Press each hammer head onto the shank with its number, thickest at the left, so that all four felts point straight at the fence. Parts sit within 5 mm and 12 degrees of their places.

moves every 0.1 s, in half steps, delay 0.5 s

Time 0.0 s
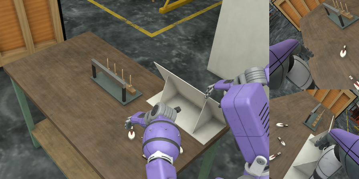C542 R597717472500600500430500572096t515488623i521606624m504606625r487607622e690673462 L514725436500600500570500428096t515512623i521394624m504394625r487393622e527683343

hold
R500494500 L500494500e506490499
R502482500e502486500 L500482500e516468496
R502466498e502470500 L502464500e522448496
R502450498e502460498 L502448498e524436496
R500444500502500502500e502456496 L502444498e524438496
R500446500e502456496 L500446500502500502500e520440498
R500450500e502454496 L500448500e516444498
R500454500e500454496 L500454500e514446499
R500458500e500454496 L500456500e512448501
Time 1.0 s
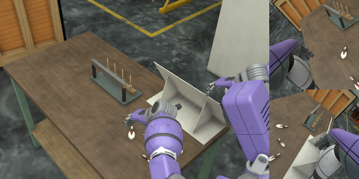C542 R597712472500600500430500572096t515488623i521606624m504606625r487607622e690670462 L515720436500600500570500428096t515512623i521394624m504394625r487393622e529677342

R500458500e499452494 L500458500e512448503
R498460500e500452496 L498460500e512446503
R498470502498500498500e498452498 L498474502498500498500e511448505
R498490502
R498500502 L498502502
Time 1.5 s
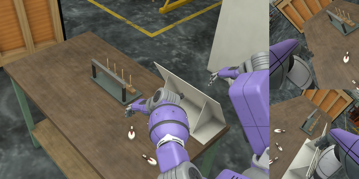C542 R597699472499600501430499572096t515488623i521606624m504606625r487607622e691659461 L515707436499600501570501428096t515512623i521394624m504394625r487393622e534662342

hold
hold
hold
hold
B500501499
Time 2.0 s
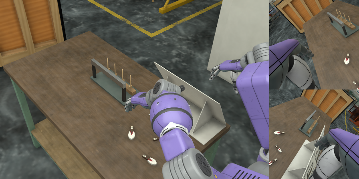C542 R597692472500600500430500572096t515488623i521606624m504606625r487607622e690648460 L514700436500600500570500428096t515512623i521394624m504394625r487393622e537650343

B500503498
B500505497
B499507495
B499509493
B499511492
B499513491
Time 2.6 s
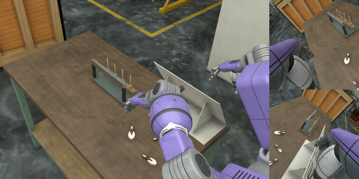C542 R597692472500600500430500572096t515488623i521606624m504606625r487607622e690648460 L514700436500600500570500428096t515512623i521394624m504394625r487393622e537650343

B498516489
B498518487
B498520486
B498521485
B498523483
